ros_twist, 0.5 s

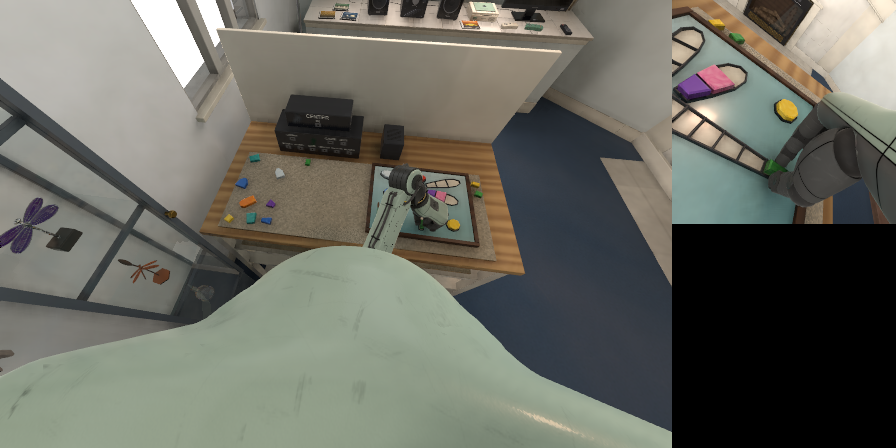R 506 -257 43, 0 0 -100, -9 -100 0, 0, tips 19 42 149, 22 69 150, 8 54 76, -14 51 68. Camera 94 7 746, 47 5 -88, 12 -99 0

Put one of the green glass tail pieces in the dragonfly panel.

twist: {linear: {x: -0.001, y: 0.000, z: -0.004}, angular: {x: 0.00, y: 0.00, z: 0.00}}
gripper: {position: 0.000}
thumb: {thumb_x: -0.004, thumb_y: -0.023, thumb_z: 0.006}
index: {index_x: -0.003, index_y: 0.023, index_z: 0.007}
middle: {middle_x: 0.000, middle_y: 0.000, middle_z: 0.000}
ring: {ring_x: 0.000, ring_y: 0.000, ring_z: 0.000}
